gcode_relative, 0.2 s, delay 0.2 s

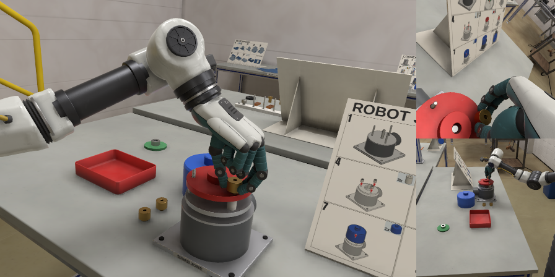R 498 -662 148, 0 0 -100, 30 -95 0, 15, tips 15 33 124, 24 63 124, 7 63 125, -10 43 56, -22 42 51. Base. Camera 79 -900 387, 77 54 -33, 60 -80 8

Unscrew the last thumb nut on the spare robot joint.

G91 G1 X0.0 Y0.0 Z0.0 A0.0 B0.0 C1.1 S0.3
